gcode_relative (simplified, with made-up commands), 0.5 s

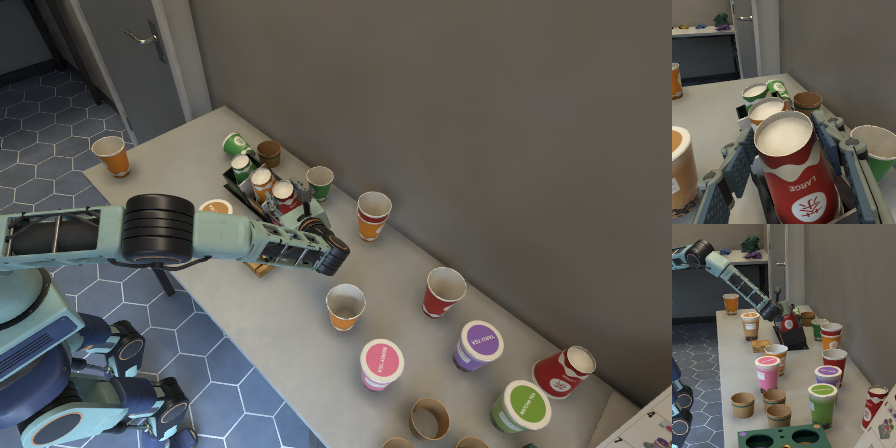R 618 -108 178, 33 91 -25, 93 -27 25, 62. Base. Camera 175 -659 915, 49 40 -78, 69 -72 6

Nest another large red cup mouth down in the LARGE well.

G91 G1 X5.1 Y0.1 Z-19.9 A0.2 B-0.1 C-0.2 S76.3
